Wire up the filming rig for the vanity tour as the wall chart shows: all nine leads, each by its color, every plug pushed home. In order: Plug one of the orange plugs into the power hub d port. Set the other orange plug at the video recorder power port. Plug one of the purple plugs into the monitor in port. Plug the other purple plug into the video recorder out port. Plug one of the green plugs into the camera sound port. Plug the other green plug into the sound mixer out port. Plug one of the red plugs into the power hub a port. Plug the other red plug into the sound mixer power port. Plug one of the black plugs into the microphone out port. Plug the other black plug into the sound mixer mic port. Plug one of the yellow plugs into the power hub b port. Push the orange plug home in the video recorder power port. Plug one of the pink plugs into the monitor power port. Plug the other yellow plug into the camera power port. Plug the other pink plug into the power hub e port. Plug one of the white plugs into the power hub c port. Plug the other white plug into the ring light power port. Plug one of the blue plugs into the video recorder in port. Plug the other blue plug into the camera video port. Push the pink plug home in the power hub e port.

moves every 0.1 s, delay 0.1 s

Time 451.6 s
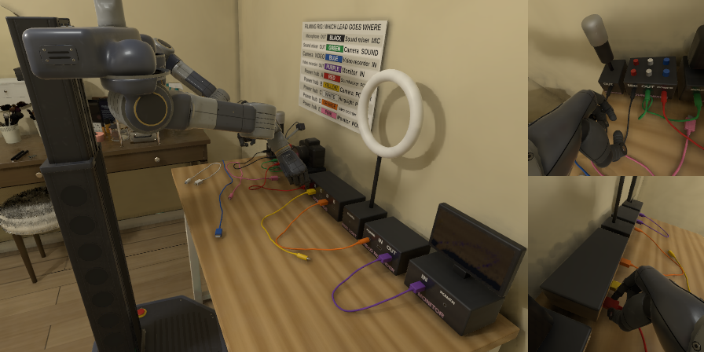C525 R535630513535592516536502407004t513533624i515560625m507545563r490543556l478542551e495557459 L485617576518595474446488417009t517471607i518436608m506456574r490460566l479461559e397526591

hold
hold
R498499498t502515495i503484494
R499500499t500499500i500499500
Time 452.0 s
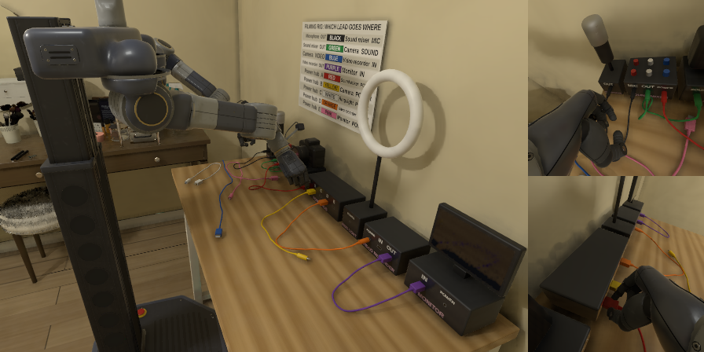C525 R535630513535592516537502407005t513533624i516561625m507545563r490543556l478542551e495557459 L485617576518595474446488417009t517471607i518436608m506456574r490460566l479461559e396526591

R499500499t500499500i500501500
Rt500498500i499503500
Rt500497500i499503500
Rt501496500i500504500m500500502r500499502l500499501
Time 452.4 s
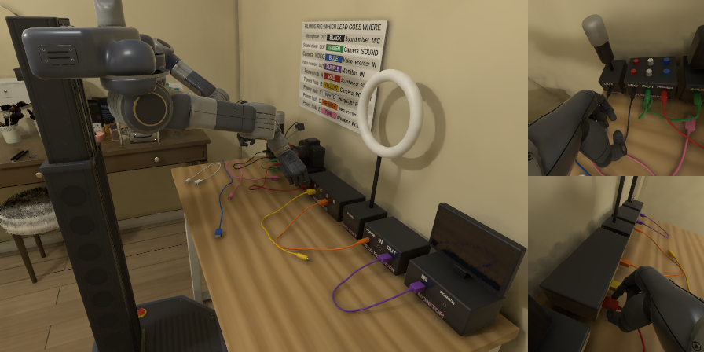C525 R535630513535592516537502407009t513530624i515564626m507545563r490543556l478542551e495557460 L485617575518595474446488417009t517471607i518436608m506456574r490460566l479461559e397526591

Rm500497504r500496504l501498505
Rm500499507r500499505l500499504
Rm500500504r500499503l501498504
Rt501500500m500500503r499501504l500499504
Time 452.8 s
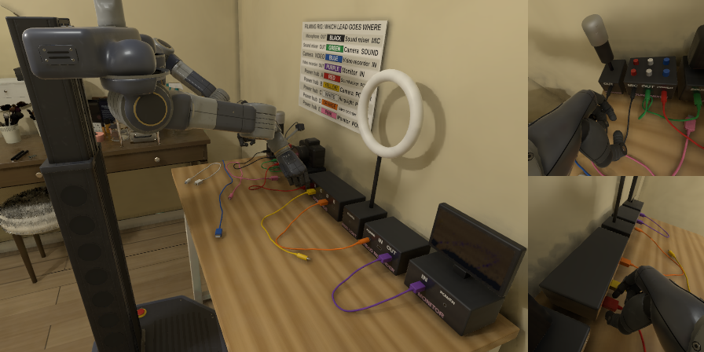C525 R535630513535592516537502407013t514527624i515567626m507543569r490541560l478540555e495557460 L485617575518595474446488417009t517471607i518436608m506456574r490460566l479461559e397526591

R500498499m500500502l501499504
R499496498r500501503
R499493498m500500502r500500502
R498490498m500500502l500500501
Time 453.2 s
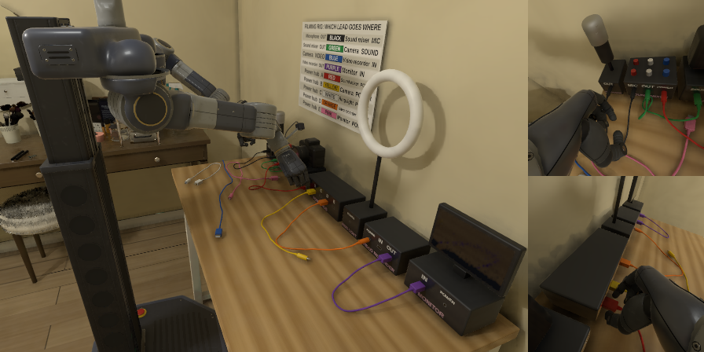C525 R535629513535592516537502407013t515527624i515567626m507543571r490542564l479539559e496557459 L485617575518595474446488417009t517471607i518436608m506456574r490460566l479461559e397526591

R497488498m500500502r500499501
R496487496m500500502r500499501
R495488492
R494488483m499501502r500499501
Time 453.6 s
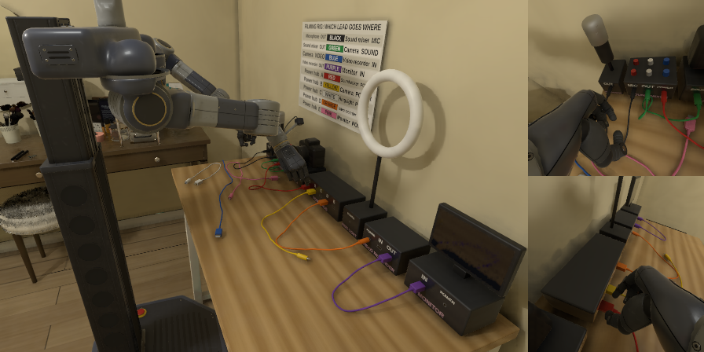C525 R534624511535592516537502407013t515527624i515567626m507543573r490540565l479539560e498554456 L485617575518595474446488417009t517471607i518436608m506456574r490460566l479461559e397526591

R495487473r500500501e516497473
R498489462499500501500m500501501
R501493455
R507497455499501502500
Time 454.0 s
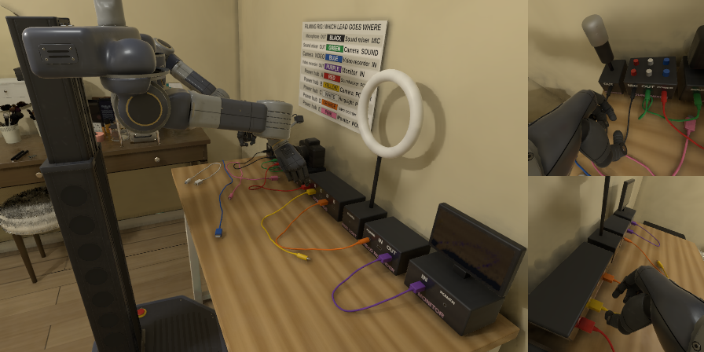C525 R533619496534593516537502407013t515527624i516567626m506544574r490540566l479539560e506552441 L485617575518595474446488417009t517471607i518436608m506456574r490460566l479461559e397526591

R511499456499501502500
R514499455498500502500
R515499454498500502500
R516500454499500503500e504497459
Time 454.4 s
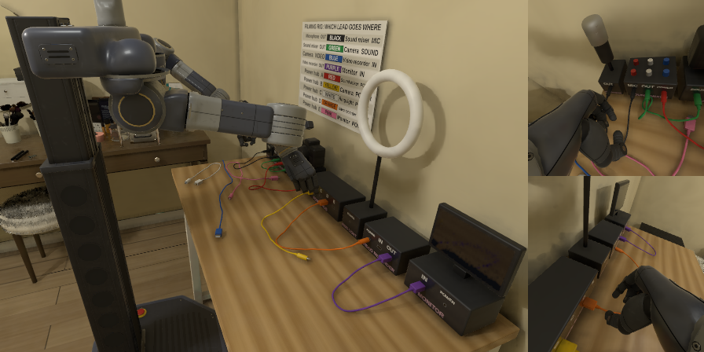C525 R539619476531594514537501407013t515527624i516567626m507544574r490540566l479539560e510550423 L485617575518595474446488417009t517471607i518436608m506456574r490460566l479461559e397526591

R516502455499500503500
R516502458498500502500
R515502462498500502500
R514503466
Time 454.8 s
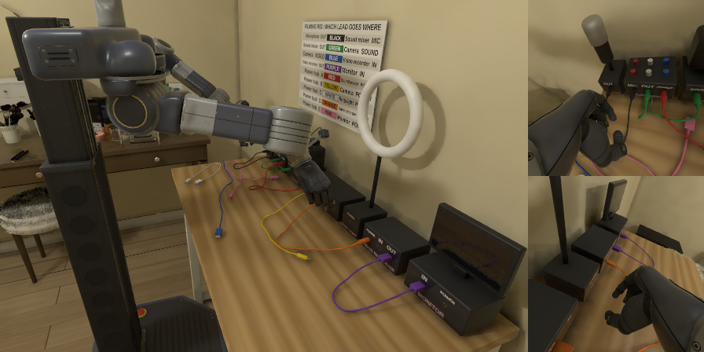C525 R546620458528595512537501407013t515527624i516567626m507544574r490540566l479539560e510548406 L485617575518595474446488417009t517471607i518436608m506456574r490460566l479461559e396526591

R513504470499500501500
R511504474
R510504478500500501500e496502484
R508503482
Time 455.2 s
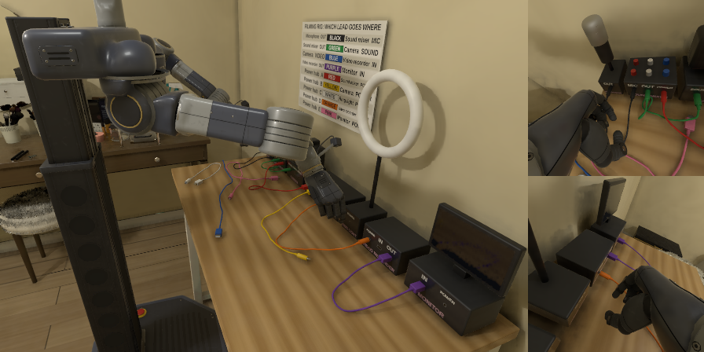C525 R551622446526596511537501407013t515527624i516567626m507544574r490540566l479539560e508547397 L485617575518595474446488417009t517471607i518436608m506456574r490460566l479461559e396526591

R506502486
R504501490499500500500
R503501494
R501500497
